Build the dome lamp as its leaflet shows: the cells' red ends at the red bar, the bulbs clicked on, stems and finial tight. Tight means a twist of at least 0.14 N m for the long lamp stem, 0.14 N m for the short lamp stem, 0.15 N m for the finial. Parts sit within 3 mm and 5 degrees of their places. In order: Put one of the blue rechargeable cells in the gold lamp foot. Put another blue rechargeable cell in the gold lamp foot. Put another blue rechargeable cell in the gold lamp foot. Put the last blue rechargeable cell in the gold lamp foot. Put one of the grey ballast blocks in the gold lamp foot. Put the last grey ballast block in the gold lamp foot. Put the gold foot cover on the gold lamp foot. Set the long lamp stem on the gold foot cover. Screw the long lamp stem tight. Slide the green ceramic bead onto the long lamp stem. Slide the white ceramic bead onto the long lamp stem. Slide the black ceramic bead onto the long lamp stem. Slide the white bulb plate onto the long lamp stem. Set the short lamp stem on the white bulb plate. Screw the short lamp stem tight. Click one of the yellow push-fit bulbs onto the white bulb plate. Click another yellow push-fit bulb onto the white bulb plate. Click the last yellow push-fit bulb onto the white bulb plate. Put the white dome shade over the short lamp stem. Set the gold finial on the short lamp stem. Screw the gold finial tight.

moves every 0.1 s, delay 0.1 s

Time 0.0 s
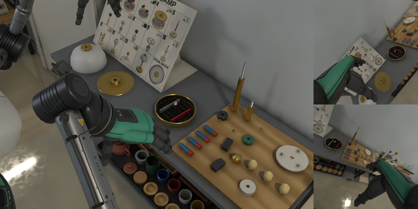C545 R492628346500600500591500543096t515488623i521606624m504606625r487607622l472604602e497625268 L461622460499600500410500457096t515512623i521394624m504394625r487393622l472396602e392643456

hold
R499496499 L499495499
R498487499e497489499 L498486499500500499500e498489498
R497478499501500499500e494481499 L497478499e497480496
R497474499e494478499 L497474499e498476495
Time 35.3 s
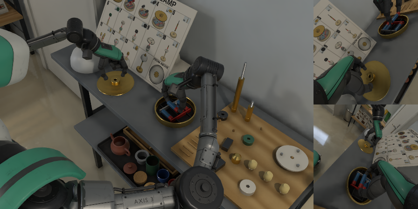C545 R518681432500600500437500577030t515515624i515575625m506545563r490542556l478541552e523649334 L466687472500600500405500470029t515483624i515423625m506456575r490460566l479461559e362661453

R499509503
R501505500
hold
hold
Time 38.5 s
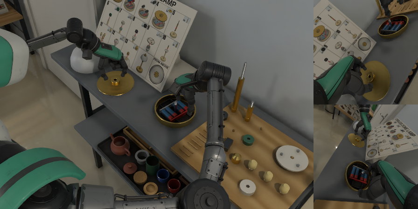C545 R526676426500600501459499591035t515512624i514581625m506544574r490540565l478540557e525647326 L466687472500600500405500470029t515483624i515423625m506456575r490460566l479461559e362661453

R519503483499518500500
R519504483500517500500
R519503484500517500500
R518503484500517500500l501499501
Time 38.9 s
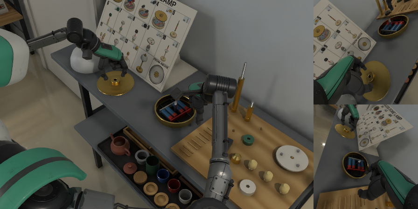C545 R536678417500600500489500599035t515512624i514581625m506543574r490540566l478540559e525646313 L466687472500600500405500470029t515483624i515423625m506456575r490460566l479461559e362661453

R518504484500517500500
R518504483500518500500
R518504483500518500500
R518504483500517500500e499493484
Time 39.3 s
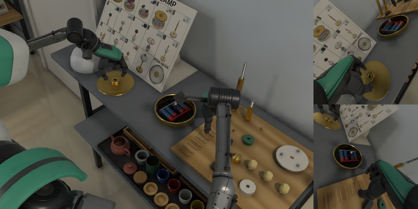C545 R544680410500600500516500599035t515512624i514581625m506543574r490540566l479539560e525645305 L466687472500600500405500470029t515483624i515423625m506456575r490460566l479461559e362661453

R519504484500517500500
R519503484500517500500
R518503484499517500500
R516504485499516500500
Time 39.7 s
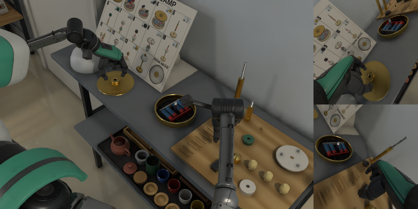C545 R552681403500600500541500591035t515512624i514581625m506543574r490540566l479539560e524643299 L466687472500600500405500470029t515483624i515423625m506456575r490460566l479461559e362661453

R513504487500513500500
R510503491500509500500
R506502495500505500500
hold
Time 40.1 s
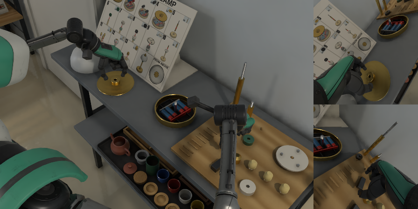C545 R556683399500600500553500585035t515512624i514581625m506543574r490540566l479539560e524643297 L466687472500600500405500470029t515483624i515423625m506456575r490460566l479461559e362661453

R500501499500501499500
R500500500
hold
hold
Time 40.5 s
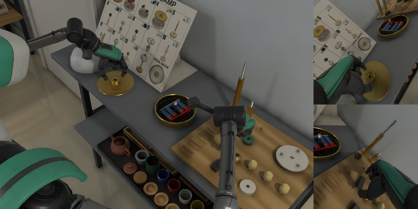C545 R557683399501600500554499584035t515512624i514581625m506543574r490540566l479539560e524643296 L466687472500600500405500470029t515483624i515423625m506456575r490460566l479461559e362661453

hold
hold
R500502500t500505500i500495500
R500504499
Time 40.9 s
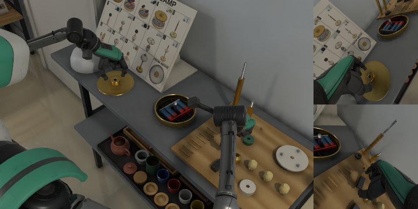C545 R557683399501600500554499584035t515512624i514581625m506543574r490540566l479539560e524643297 L466687472500600500405500470029t515483624i515423625m506456575r490460566l479461559e362661453

R501507499499500501500i500495500
R501509499t500504500i500495500
R500508499t500504500i500495500
R500506499t500504500i500495500
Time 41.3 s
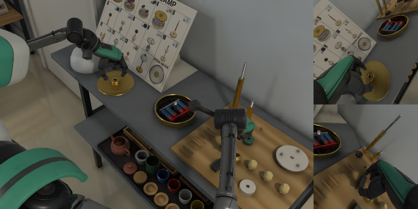C545 R557687399500600499554501584025t515518624i515574625m506543574r490540566l479539560e523644297 L466687472500600500405500470029t515483624i515423625m506456575r490460566l479461559e362661453

R500503499500501500500t500504500i500495500
Rt500504500i500499500
Rt501502499i501496499
R500500500t501507498i501492498m500500498r500500498l500500499
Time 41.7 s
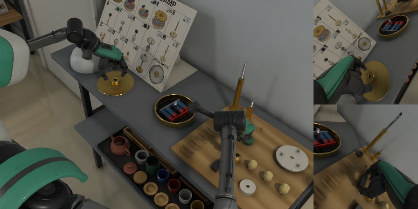C545 R557688398500600499555501583023t515520625i515573626m506543574r490540566l479539560e523644297 L466687472500600500405500470029t515483624i515423625m506456575r490460566l479461559e362661453

Rt501511498i502486497m500500497r500500497l500500497
R500499500t501513498m500500497l501500497
R499496500m500500497r500500497
R498493501m500500497r500500497l501501497
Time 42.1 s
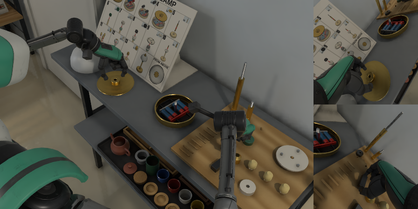C545 R557688398500600499555501583022t515521624i515571625m506543571r490540564l479539557e523644297 L466687472500600500405500470029t515483624i515423625m506456575r490460566l479461559e362661453

R494490506500502500500m500500497
R488489512501504500500m500500497r500500497
R479489521500506500500m500500497r500500497l500500498
R471491528500508500500
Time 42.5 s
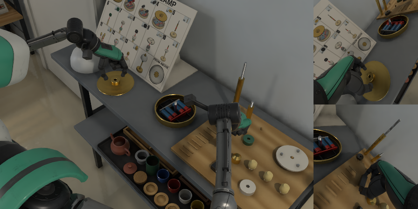C545 R554684402499600500559500581022t515521624i515571625m506544568r490540560l479540554e524644299 L466687472500600500405500470029t515483624i515423625m506456575r490460566l479461559e362661453

R466494533500509499500m500500497r500501497l500500498e504505533
R464496535500510499500e503505538
R463497534500511500500e500507542
R465499532500510500500m500501498r500501499l500501499e498506542
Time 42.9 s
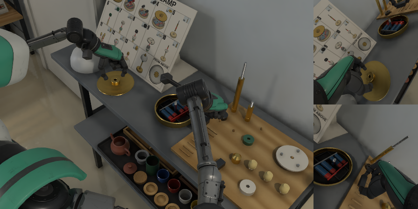C545 R537682418499600500571501570022t515521624i515571625m506544564r490541557l479540552e525647317 L466687472500600500405500470029t515483624i515423625m506456575r490460566l479461559e362661453

R471500527500508500500
R478503520500506500500
R487504512500504500500r499501499l500501499
R494504505
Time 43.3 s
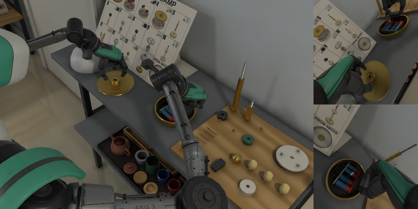C545 R527683428499600500578501563022t515521624i515571625m506545563r490541557l478541551e524649329 L466687472500600500405500470029t515483624i515423625m506456575r490460566l479461559e362661453

R498503501
hold
hold
R500499500
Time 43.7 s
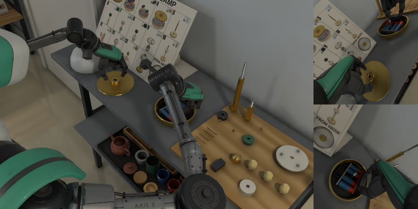C545 R526684428499600500578501563022t515521624i515571625m506545563r490542556l478542551e523650330 L466687472500600500405500470029t515483624i515423625m506456575r490460566l479461559e362661453

hold
hold
hold
R500500499
